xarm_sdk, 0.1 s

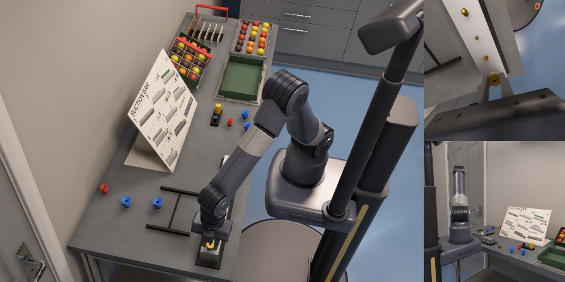R 311 375 87, 0 0 -100, -100 7 0, 25. Base. Camera 204 1053 1213, 13 -70 -71, -97 -22 5
arm.set_servo_cartesian([311.2, 374.8, 86.7, 180.0, -0.1, -94.2])
arm.set_gripper_position(191)
base.move(0.0, 0.0, 0.0)

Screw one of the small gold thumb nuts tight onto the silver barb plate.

arm.set_servo_cartesian([311.6, 374.8, 86.2, 180.3, -0.1, -108.7])
arm.set_gripper_position(119)
base.move(0.0, 0.1, 0.0)
